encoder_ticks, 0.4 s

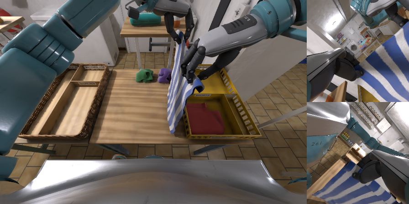R joints 92 57 -57 128 120 -67 -16, 321 -104 392, 0 20 -98, 0 98 20, 2, tips 15 39 123, 21 56 124, 4 57 124. L joints 93 9 -65 67 112 -63 -38, 517 -102 392, 0 -37 -93, 0 93 -37, 2, tips 16 -39 123, 22 -56 125, 4 -56 125. Torso joints 339. Base. Head 0 57. Camera 127 0 581, 54 0 -84, 0 -100 0
3089,2695,1400,3507,3413,1284,1872,2,15,39,123,21,56,124,4,57,124,3111,2154,1310,2806,3320,1332,1618,2,16,-39,123,22,-56,125,4,-56,125,339,0,0,2048,2049,2700

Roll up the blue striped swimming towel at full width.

3089,2695,1400,3508,3413,1284,1872,0,17,51,119,20,48,122,4,54,123,3111,2154,1311,2805,3320,1332,1617,0,17,-51,119,21,-45,121,4,-53,123,339,0,0,2048,2049,2700
